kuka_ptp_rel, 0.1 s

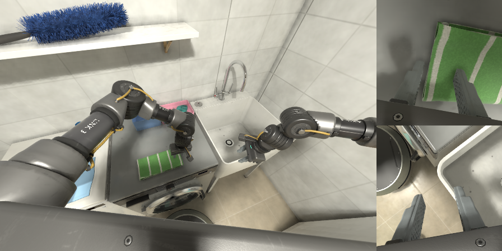R joints 83 49 -101 124 -61 -14 69, 432 -225 436, 10 28 -95, 99 0 11, 40. L joints 83 1 -122 90 -68 -9 24, 463 93 329, 4 17 -98, -41 90 14, 40. Torso joints 863. Base. Head 5 50. Camera 127 6 1005, 64 6 -77, 9 -100 0

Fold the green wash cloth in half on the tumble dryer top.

L: PTP_REL {A1 -0.12, A2 -0.07, A3 -0.04, A4 -0.16, A5 0.05, A6 -0.04, A7 -0.06}
